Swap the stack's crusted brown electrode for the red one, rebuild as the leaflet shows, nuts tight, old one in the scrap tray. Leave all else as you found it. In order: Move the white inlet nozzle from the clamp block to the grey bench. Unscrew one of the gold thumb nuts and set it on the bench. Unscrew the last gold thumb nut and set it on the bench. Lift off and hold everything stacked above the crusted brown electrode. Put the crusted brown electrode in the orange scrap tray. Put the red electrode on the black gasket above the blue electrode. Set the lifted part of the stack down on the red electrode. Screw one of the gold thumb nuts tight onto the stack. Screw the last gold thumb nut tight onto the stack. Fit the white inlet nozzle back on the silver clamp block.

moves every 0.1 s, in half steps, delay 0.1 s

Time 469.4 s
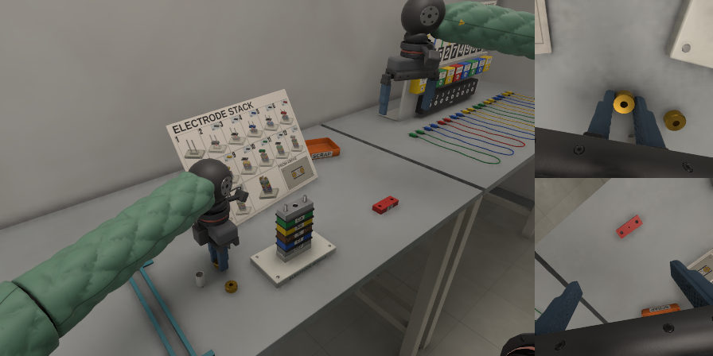C530 R584573455500600500404500473110e706545439 L471639391500600500561500421024e420583275

hold
hold
L502498498
L502498498500500500516
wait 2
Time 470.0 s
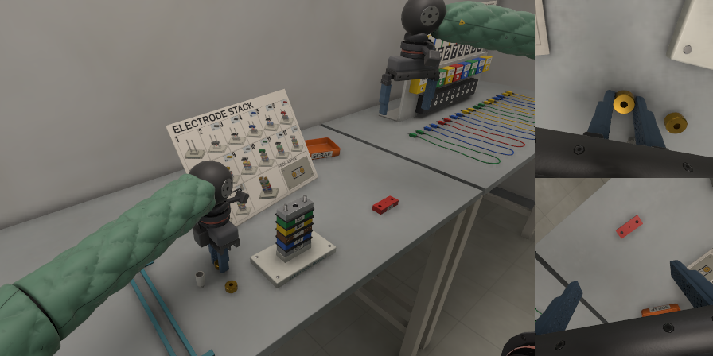C530 R584573455500600500404500473110e706545439 L471640391500600500561500421024e420585275

hold
hold
hold
L502480500
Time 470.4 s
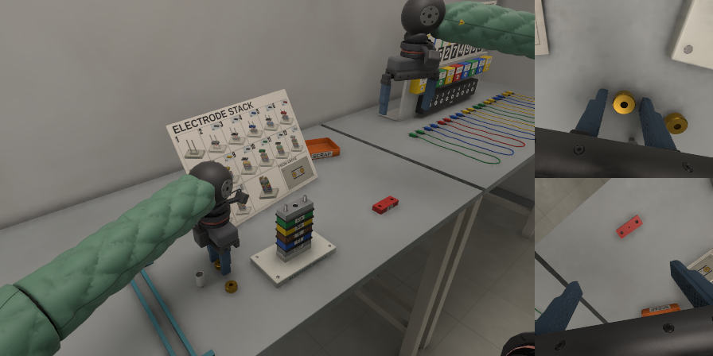C530 R584573455500600500404500473110e706545439 L471640391500600500561500421040e420585275

L502462500e500498512
L504446497
L504438497500500500516
L504418499
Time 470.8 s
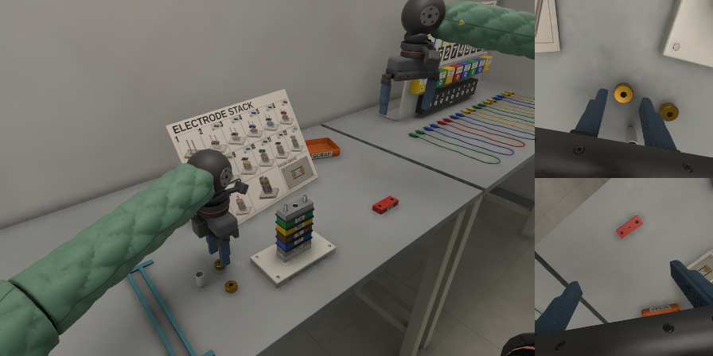C530 R584573455500600500404500473110e706545439 L471632391500600500561500421040e420585275

L508404499
L518396502e503458526
L531404504e507448535
L547412506e508444541
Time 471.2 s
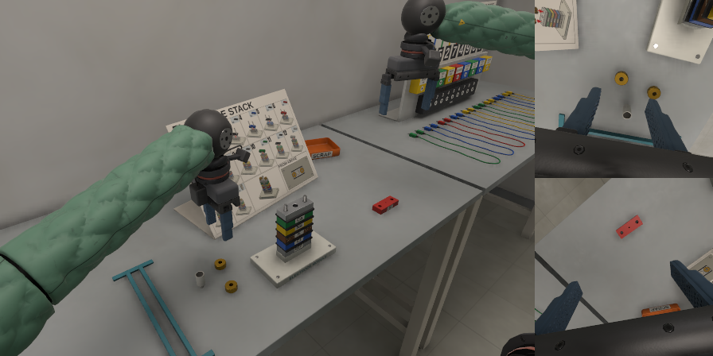C530 R584573455500600500404500473110e707545439 L473612391500600501561500421056e420579278

L566424509e511438551
L582440511
L593458514
L599474515
